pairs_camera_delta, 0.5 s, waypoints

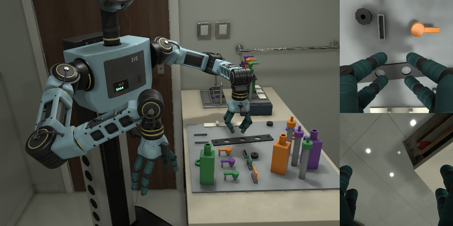R -40 179 877, 4 90 42, 65 -35 67, 112, tips 19 -66 131, 19 66 131, -19 66 131, -19 -66 131. L 276 62 1271, 3 90 43, -100 2 2, 24, tips 19 20 131, 19 -20 131, -19 -20 131, -19 20 131. Base. Camera 720, -4 -90 -43

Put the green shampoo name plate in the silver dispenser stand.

R: position x=+0 y=+0 z=+0 rotation rx=+0.1 ry=+0.0 rz=+0.0 | L: position x=+26 y=+56 z=-100 rotation rx=-0.2 ry=+0.5 rz=-0.4 grip=+1 thumb thumb_x=+0 thumb_y=+0 thumb_z=+0 index index_x=+0 index_y=+0 index_z=+0 middle middle_x=+0 middle_y=-1 middle_z=+0 ring ring_x=+0 ring_y=+1 ring_z=+0 | base forward=+0 left=+0 turn_left=+0.0
